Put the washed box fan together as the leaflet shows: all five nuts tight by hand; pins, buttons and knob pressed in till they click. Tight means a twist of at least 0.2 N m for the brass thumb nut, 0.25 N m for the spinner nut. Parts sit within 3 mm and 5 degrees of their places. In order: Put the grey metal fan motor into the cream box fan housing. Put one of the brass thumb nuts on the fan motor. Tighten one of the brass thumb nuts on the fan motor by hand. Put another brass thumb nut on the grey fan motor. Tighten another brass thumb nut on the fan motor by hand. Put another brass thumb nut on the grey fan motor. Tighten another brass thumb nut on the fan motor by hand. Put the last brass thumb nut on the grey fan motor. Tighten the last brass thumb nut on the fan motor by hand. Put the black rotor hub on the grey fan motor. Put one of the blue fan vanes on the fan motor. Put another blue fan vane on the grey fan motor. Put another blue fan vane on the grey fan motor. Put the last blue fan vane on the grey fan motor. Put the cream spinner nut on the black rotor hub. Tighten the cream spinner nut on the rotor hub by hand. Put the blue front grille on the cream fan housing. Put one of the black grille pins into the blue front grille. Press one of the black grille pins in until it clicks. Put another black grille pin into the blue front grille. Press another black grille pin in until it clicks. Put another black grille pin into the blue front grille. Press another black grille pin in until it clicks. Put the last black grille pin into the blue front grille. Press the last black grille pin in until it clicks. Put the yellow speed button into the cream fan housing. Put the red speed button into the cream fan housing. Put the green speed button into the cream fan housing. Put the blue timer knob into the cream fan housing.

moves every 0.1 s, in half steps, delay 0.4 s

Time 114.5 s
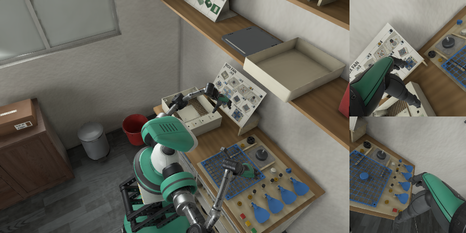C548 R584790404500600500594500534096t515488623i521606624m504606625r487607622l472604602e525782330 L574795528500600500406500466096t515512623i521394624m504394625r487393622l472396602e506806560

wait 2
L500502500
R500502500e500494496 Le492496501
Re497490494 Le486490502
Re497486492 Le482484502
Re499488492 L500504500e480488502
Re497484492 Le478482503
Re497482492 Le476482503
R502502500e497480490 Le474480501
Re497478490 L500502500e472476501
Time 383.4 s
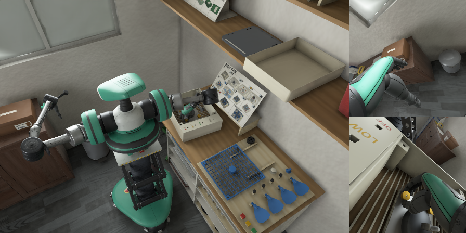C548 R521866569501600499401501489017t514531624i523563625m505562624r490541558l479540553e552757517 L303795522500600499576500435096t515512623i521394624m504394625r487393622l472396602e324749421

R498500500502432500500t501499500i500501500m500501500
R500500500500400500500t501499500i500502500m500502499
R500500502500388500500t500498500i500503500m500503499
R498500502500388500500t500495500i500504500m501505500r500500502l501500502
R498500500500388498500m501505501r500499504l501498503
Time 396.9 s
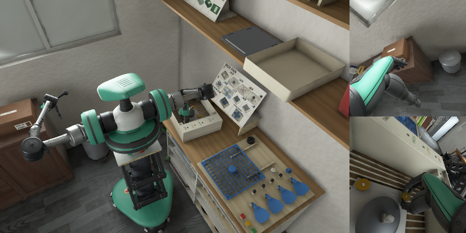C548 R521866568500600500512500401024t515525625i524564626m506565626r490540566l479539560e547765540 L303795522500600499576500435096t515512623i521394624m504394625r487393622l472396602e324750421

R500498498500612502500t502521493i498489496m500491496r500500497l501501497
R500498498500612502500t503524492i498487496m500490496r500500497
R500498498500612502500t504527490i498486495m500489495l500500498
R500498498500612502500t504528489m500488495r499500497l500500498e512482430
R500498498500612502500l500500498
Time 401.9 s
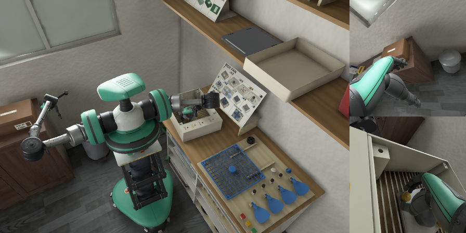C548 R521866567500600500400500505031t515524624i524570625m506570625r490539564l479538559e552756512 L303795522500600499576500435096t515512623i521394624m504394625r487393622l472396602e324749421

R500500500498388498500
R500500502498388498500
R500500502500386498500t500501500i500499500
R500500500500386498500t501509498i500495499m500496499r500500499l500500499
R500500500500412498500t500504500i500495500m500496500r500500501l500499500
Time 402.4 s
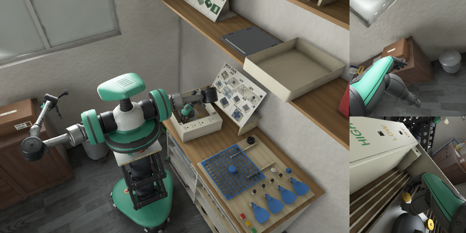C548 R521866568500600500445500417031t515524624i524570625m506570625r490540566l479539559e550762531 L303795522500600499576500435096t515512623i521394624m504394625r487393622l472396602e324749421

R498498500500458498500t500498500i500496500m500496500r500500501l500500501
Rt499497501i500496501m500497501
R500500498500502500500i500496500m500496500
R500500498498528500500t500501500i500499500m500500501
R500500500498570500500t501512497i499495498m500496498r500500498l501500498
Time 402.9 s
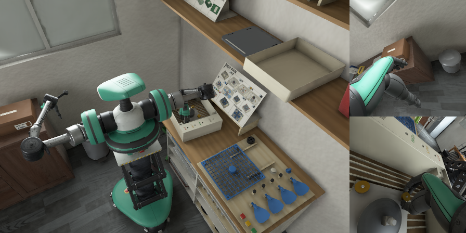C548 R521865568500600500512500401024t515526624i524565625m506565625r490540566l478539560e547765540 L303795522500600499576500435096t515512623i521394624m504394625r487393622l472396602e324749421

R502500500500600500500t502524493i498489496m500490496r500500497e512492466
R502500498500610500500t504531489i498485495m499486494l501500497
R502498498500612502500r500500497
R502498496500614502500t505529489i498484494r500500497l500500497
R502498496500614500500r500500497
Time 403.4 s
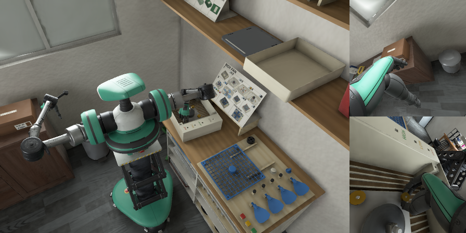C548 R520866568501600500459500409018t513528624i523561625m506561624r490540564l479539558e548764536 L303795522500600499576499435096t515512623i521394624m504394625r487393622l472396602e324749421

R502498496500612500500t506528490i497486495r500500497l500500498e508480418
R502498496500612502500t507526491i497487495m500489495r500500497l500501498
R502498496500612502500t507524492m500490496l500501498
R501498494500586500500t503513497i499493498m500495498r500500499l500500499
R501498494502540500500t499500500i500499500m500499500r500500502l500499501
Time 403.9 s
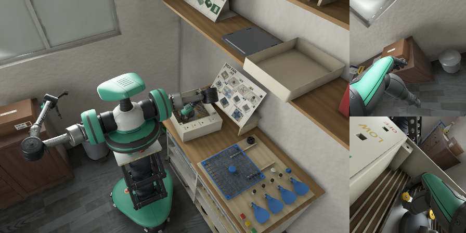C548 R520866568501600499402501478017t512529624i524561625m505561625r491540560l479539555e552758520 L303795522500600499576499435096t515512623i521394624m504394625r487393622l472396602e324749421

R500498496502484500500t499499500i500501500m500500499r500500502
R500500496500432500500t500498499m500500499
R502500498500400500500i500501499m500501499
R502500500500388500500t500498500i500502500m500502500
R502500500500388500500t501496501i500506500m500505500r500500502l500500502
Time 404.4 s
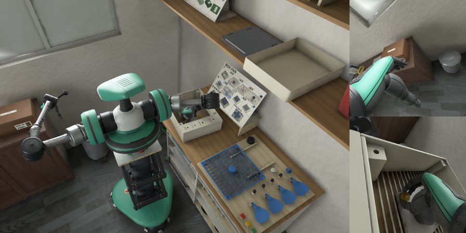C548 R520866568501600500403501523021t511527624i524563626m506563625r491540560l479539554e552756509 L303795522500600499576500435096t515512623i521394624m504394625r487393622l472396602e324750421

R500500502500388498500t502498501i500506500m500506500l500500504
R500500502500388498500t503499500m501504500r500500502
R500500502500390498500t502500500r500500502
R498500502500390498500t502503500i499500500r499500504l501500502
R498500500500388498500t501511498i499496499m500496499r499501502l501500500
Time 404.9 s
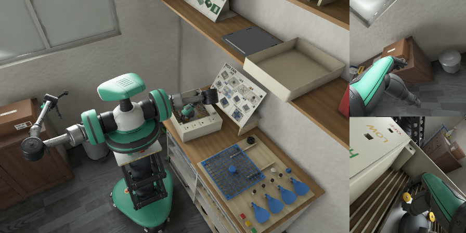C548 R521866567500600501423500437030t513523624i524568625m506569625r491540562l478539556e551761527 L303795522500600499576500435096t515512623i521394624m504394625r487393622l472396602e324750421

R498500500500414498500t500504500i500496500m500496500r500501502l500500501
R498500500500460498500t500498501i500492501m500491501r500500501
Rt500502500i500501501m500501501
Rt501516496i499496498m499495498r500500498l500500498
R498500500500520500500t502524493i499493497m499492496r500500497l501500497
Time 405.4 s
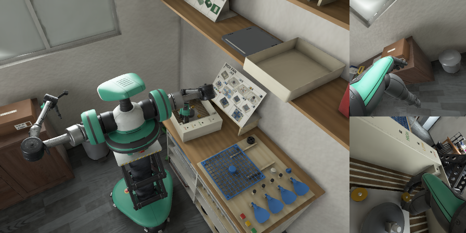C548 R521866568500600500508500400024t516527624i523566625m506567624r490540565l479539559e547765539 L303795522500600499576500435096t515512623i521394624m504394625r487393622l472396602e324750421

R500500498500552500500t502523492i499491497m500491496r500500497
R500500496500574500500t502524491i499490497m500491496r500500497l501501497
R501500494500580500500t503526490i498488496m500490496r500500497
R501498494498580502500t503527489m500489495r500500497l500500498e512494464
R499498494498582502500t503528489r500500497l500500498
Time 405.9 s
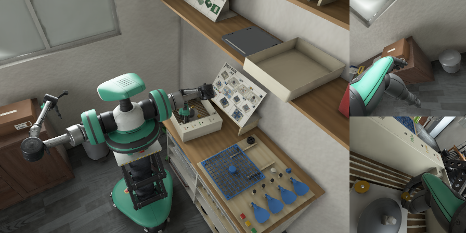C548 R521866569501600500488500401018t515531624i524564625m506564624r490540563l479539557e548765539 L303795522500600499576500435096t515512623i521394624m504394625r487393622l472396602e324750421

R500500496500582502500l500500498
R499498494500582500500r500501498l500501498
R497498494500582500500
R498498496500580502500
R498498496500580502500t506528488r500501499l500501499
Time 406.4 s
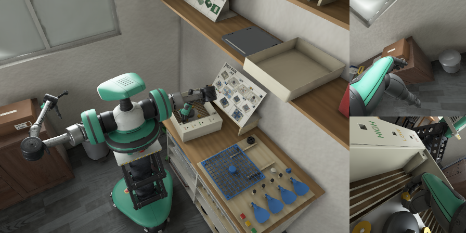C548 R521866568500600500429500429017t514531624i524563624m506564624r490540559l479540553e550762530 L303795522500600499576500435096t515512623i521394624m504394625r487393622l472396602e324749421

R498498496500582502500
R498498496500582502500
R498498496500582500500r499501499
R498498496500562500500t503514496i499494498m499494498r500501500
Rt499500500i500499500m500499500r500499500
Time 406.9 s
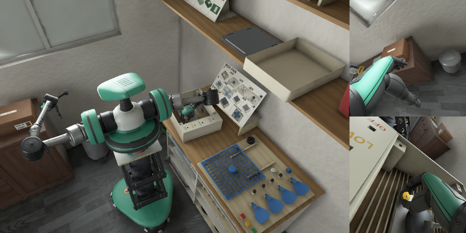C548 R521866568501600500400501495017t514531624i524563624m507564624r490541557l478542551e552757517 L303795522500600499576500435096t515512623i521394624m504394625r487393622l472396602e324749421

Rt500499500i500501500m500501500r500499500
Rt500499500i500502500m501501500
Rt501499500i500502500m501502500
Rt501498500i500503500m500502500
Rt501497500m500503500
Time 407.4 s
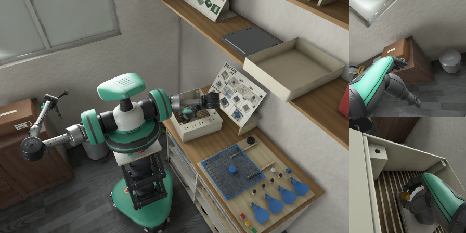C548 R521866568501600500407501536021t513529624i524564625m506565625r490541557l478542551e552755508 L303795522500600499576500435096t515512623i521394624m504394625r487393622l472396602e324749421

Ri500501500
Rt500497500r500500502l500499501
R500500500500502500500i500501500r500499504
R500500500500478500500t501499500l501498505
R500498500500432500500i500502500r500500506l500499504
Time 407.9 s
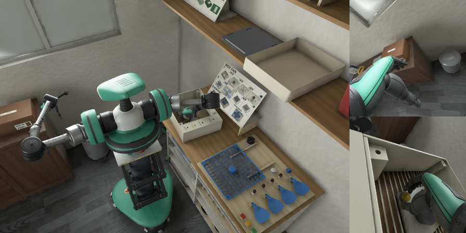C548 R521866567501600500407501536028t514526624i524568625m507569625r490541557l478542551e552755508 L303795522500600499576500435096t515512623i521394624m504394625r487393622l472396602e324749421

R500498502500400500500
R502500502500390500500i499501501l500500502
R502502504500388500500r500500502
R500500502500388498500l501500502
R500500502500388498500
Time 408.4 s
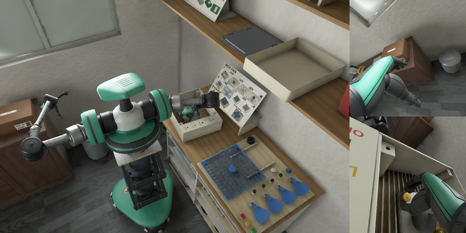C548 R521866567500600500400500495030t515524624i524569625m507569625r490540564l478540556e552758516 L303795522500600499576500435096t515512623i521394624m504394625r487393622l472396602e324749421

R500500500500386498500l500500502
R498500502500386498500t500501500i500498499
R498500502500388498500t501508499i500495499m500497499r500500499l500499500
R498500502500414498500t500504501i500495500m500496501r500500501l501499500
R500500500500458498500t500501501i500491501m500491501r500500501
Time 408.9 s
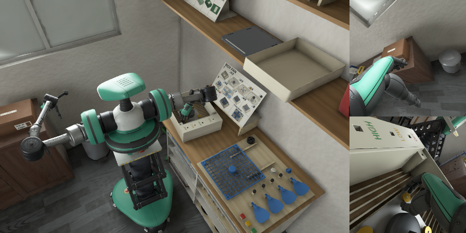C548 R521866568500600501463500407030t515524624i523570626m507570625r490540566l478540559e549763534 L303795522500600499576500435096t515512623i521394624m504394625r487393622l472396602e324749421

Rt499503499i500500499m499500500r499500500
R500500498500502498500t500514495i499497497m499497497r500500497l500501498
R500500500498520500500t501521493i499495497m499496496l500500497
R500498498498550500500t501522492i499493498m500494497r500500497l501500497
R500498496500572500500t502523492i499491498m500493497r500500497l501501498e511496473
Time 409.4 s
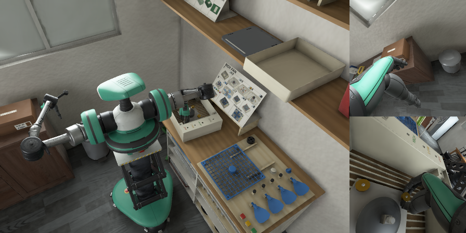C548 R521866568500600500512500401021t516526625i523562626m506564625r490540566l479539559e547765540 L303795522500600499576500435096t515512623i521394624m504394625r487393622l472396602e324749421

R499498494500580500500t503525490i499490496m500491496r500500497l501501498
R499496494500582502500r500500497l500500498
R500498496500582502500t504528490i498488497m500488496r500500497l500500498
R498496496500582500500t505528489i498489497l500500498
R498496496500580500500m499487495r500501498l500501498
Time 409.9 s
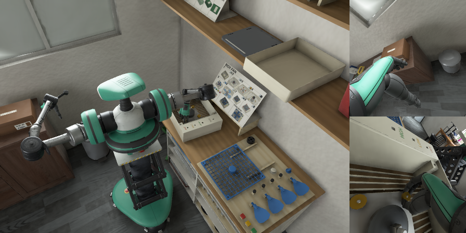C548 R521866568501600500459500409017t515530623i523561624m506564623r490540561l479540555e549764536 L303795522500600499576500435096t515512623i521394624m504394625r487393622l472396602e324749421

R498498496500580502500
R498498498500582502500t509528489r500501498l500501499
R496498498500582502500
R496496498500582502500t513528489m500485494r499501499l500501499
R496496500500582500500
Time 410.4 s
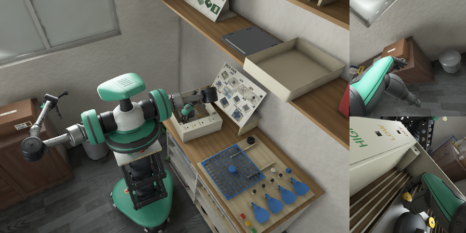C548 R521866567501600500409501460016t510531623i523560624m506565624r490541558l479541552e551760525 L303795522500600499576500435096t515512623i521394624m504394625r487393622l472396602e324749421

R496498502502582500500t515528489r499502499
R498498502502564500500t509515496i498496498m499492497r500501500
R500498500500480500500t501500500i500501500m499499500r501499500
Rt501499500i500502500m499500499
Rt497498500i501503501m500500499r500499500
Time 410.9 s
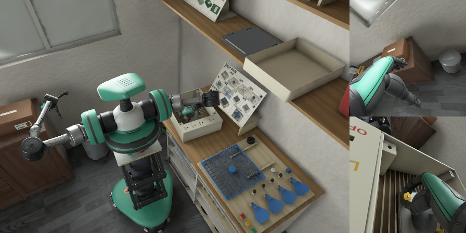C548 R521866567501600499405501531016t507531623i524558624m507566625r490543556l478542551e552755511 L303795522500600499576500435096t515512623i521394624m504394625r487393622l472396602e324749421

Rt497499499i500503500m500502499
Rt498499499i500503500m500502500
R500500500t501496500i500507501m500504501r500499502l500499501
Rt504496501i500508501m500503501r500499506l501498505
R500500502498496500500t505497501i500505501m500501500r500500505l500499504
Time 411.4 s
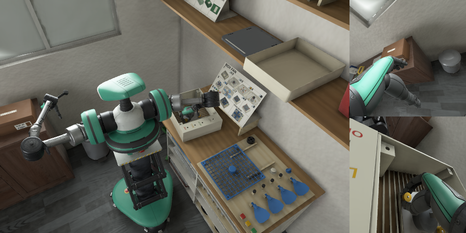C548 R521866567501600499401501517022t509527623i524562624m506568624r490541556l478542551e552756512 L303795522500600499576500435096t515512623i521394624m504394625r487393622l472396602e324749421

R500500500498484500500m500499500r500500503l501498504
R500500500500450500500r500500502l500499504
R500500500500420500500t501500500r500500502l500499504
R500500502500406500500r500500502l500500502
R502500502500404500500i499501500r500500502l501500501
